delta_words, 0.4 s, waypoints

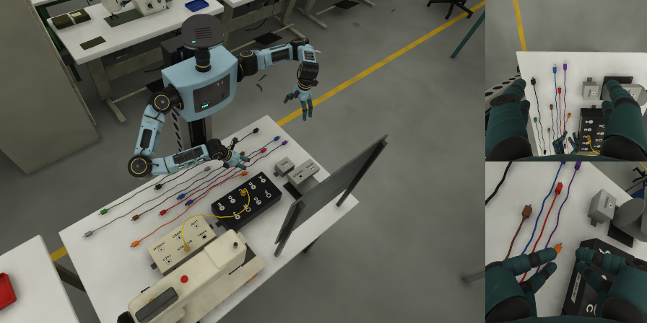R 62 1197 789, 54 81 23, 78 -37 -51, 21, tips 19 -19 109, 19 19 109, -19 22 131, -19 -23 131. L 319 1030 1004, 0 100 0, 61 0 -79, 112, tips 19 66 131, 19 -66 131, -19 -66 131, -19 66 131. Base. Camera 1306, 5 83 56, 100 -6 0

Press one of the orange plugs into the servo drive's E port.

R right 11 down 29 away 10 tipaway 24 cw 18 tipright 7 open 1t500500500i500500500m500500500r500500499 L right 0 B500500500
